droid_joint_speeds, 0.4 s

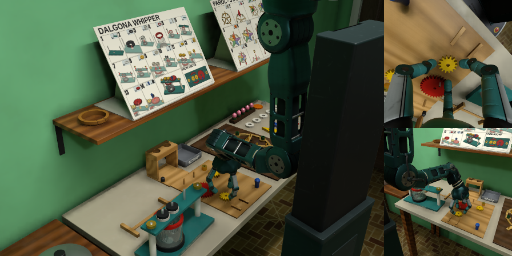R joints -2 -14 100 -40 -76 -100, 313 -61 842, 0 0 -100, -32 95 0, 53, tips 0 -35 153, 30 17 153, -30 17 152. Torso joints 832. Base. Camera -525 797 1698, 68 -57 -45, -64 -77 0

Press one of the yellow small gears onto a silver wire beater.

[0.03, 0.02, -0.07, 0.01, 0.03, 0.01, 0.64, 0.000, 0.000, 0.000, 0.000, 0.000, 0.000, 0.000, 0.000, 0.000, 0.000, 0.000, 0.000, 0.000]
